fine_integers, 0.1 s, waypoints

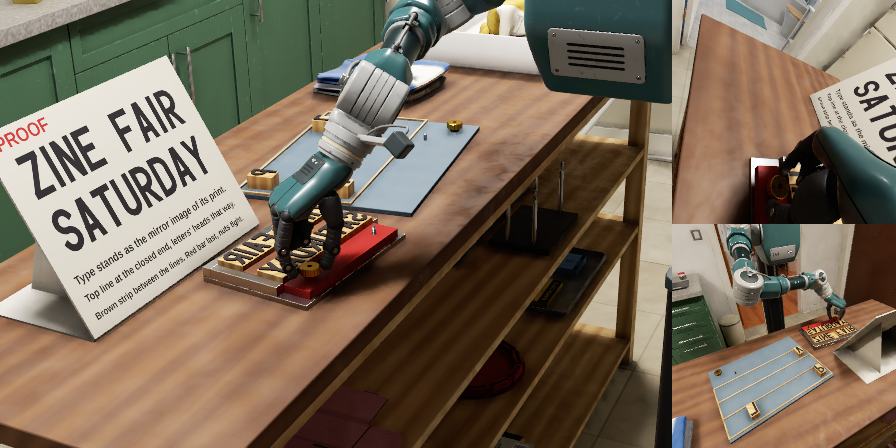R 366 168 40, 0 0 -100, 58 82 0, 18, tips 15 24 124, 15 70 126, 6 43 71, -10 40 62, -22 40 56. Base. Camera -291 1236 664, 45 -79 -41, -88 -48 -5
36572,16836,4023,9498,29932,18,1767,1483,2394,12434,1509,7010,12560,612,4312,7091,-1002,3995,6166,-2197,3984,5567,0,0,0

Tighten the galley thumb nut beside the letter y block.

36502,16820,4016,4811,31063,35,1761,1495,2372,12437,1503,6931,12554,639,4276,7388,-994,3990,6442,-2097,3884,5967,-24,20,-4
